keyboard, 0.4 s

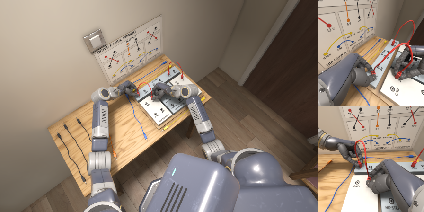R -62 892 512, -61 76 -23, -40 -4 92, 0, tips 17 39 123, 16 59 125, 7 45 63, -10 43 56, -22 42 50. L -154 891 539, 62 79 -3, -2 -3 -100, 0, tips 16 -38 124, 17 -58 125, 7 -45 63, -11 -43 55, -22 -42 51. Base. Camera 957, -3 89 45, 100 3 0

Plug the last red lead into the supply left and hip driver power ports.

R> f3 s1 thumb 0 -1 0 L> f4 thumb 0 -2 -3 index -1 1 -1
